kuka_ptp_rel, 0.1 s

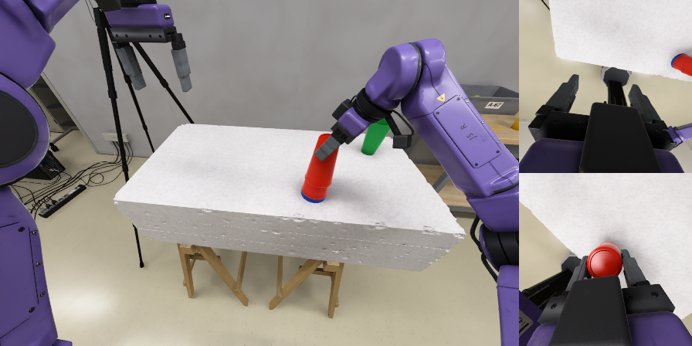R joints 92 35 126 90 46 128 136, 545 -114 1211, 25 34 -91, 82 -57 0, 57. L joints 154 1 -2 43 122 145 121, 526 262 1357, 0 0 -100, 0 -100 0, 94. Torso joints 755. Camera 134 10 1478, 74 9 -67, 12 -99 0

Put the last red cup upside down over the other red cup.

R: PTP_REL {A1 -0.84, A2 0.21, A3 0.11, A4 0.67, A5 -0.05, A6 -0.59, A7 0.46}
R: GRIP(54.9)
